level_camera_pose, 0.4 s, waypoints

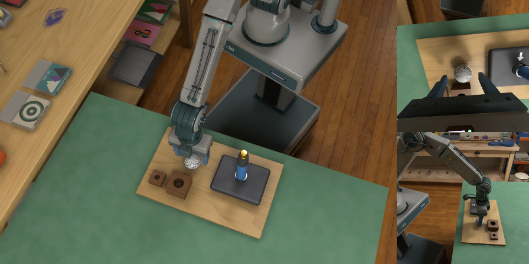R -54 1095 538, 0 100 0, 93 0 -36, 74. Camera 1172, -3 87 49, 100 3 0
R487774384500600500593500464074

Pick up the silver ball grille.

R487785384500600500593500464065
